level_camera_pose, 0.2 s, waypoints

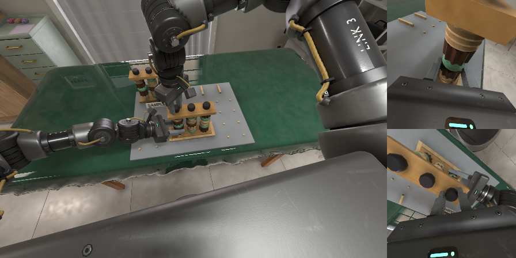R -65 401 347, -1 100 0, -57 0 -82, 29. L -62 527 349, 84 41 36, 40 0 -92, 45. Camera 596, 0 84 54, 100 0 0
R484600337499600500443500418029 L485632337584541536540500408045

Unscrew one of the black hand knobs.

R484599337500600500486500401022 L485633337583542536540500408035
